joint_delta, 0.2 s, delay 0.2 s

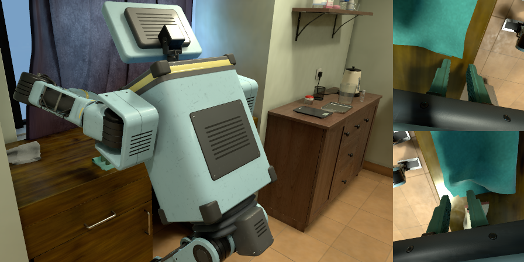R joints 126 31 -111 114 88 -72 -8, 440 -114 813, 1 0 -100, 100 1 1, 26. L joints 134 23 -119 116 88 -69 2, 424 105 812, 5 11 -99, -100 0 -5, 26. Torso joints 364. Base. Camera -637 696 1399, 63 -69 -36, -72 -69 4

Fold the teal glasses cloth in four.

R528494512501536485497500 L527493511515512474519500 T503 B500500500
